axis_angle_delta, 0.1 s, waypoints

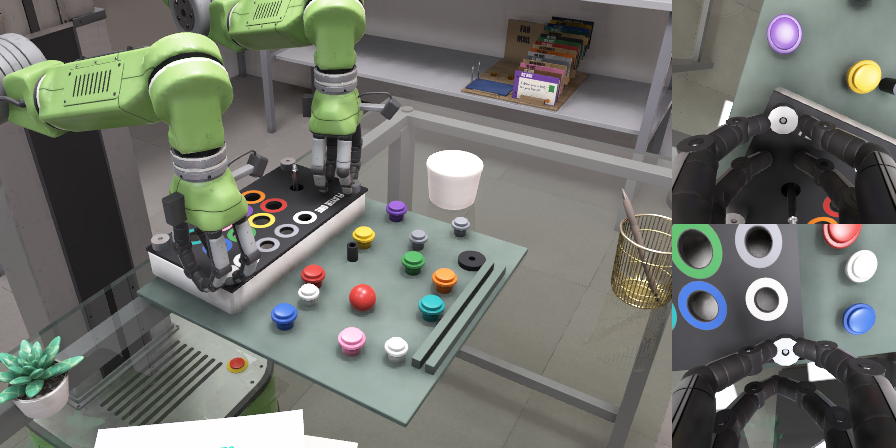R 439 -162 67, -1 0 -100, 99 -13 -1, 10, tips 18 -12 145, 18 14 146, -18 -1 144, -18 -8 147. L 437 113 68, 0 0 -100, 35 -94 0, 21, tips 19 18 147, 18 -19 146, -18 -18 147, -18 17 147. Base. Camera 912 -600 551, -47 69 -55, 84 55 -2

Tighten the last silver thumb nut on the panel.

right position: -0.8 0.4 -0.2; rotation: -0.01 0.00 -1.00 33.0; gripper: 0.0; thumb: 0.1 2.4 -1.3; index: 0.0 -3.6 -2.2; middle: 0.0 -3.1 -2.3; ring: 0.0 3.7 -2.6
left position: 0.0 0.1 -0.3; rotation: 0.02 0.73 0.68 0.2; gripper: 1.9; thumb: 0.0 0.0 0.0; index: 0.0 0.1 0.0; middle: 0.0 0.1 -0.1; ring: 0.0 0.0 0.0
base: 0.0 0.0 0.0
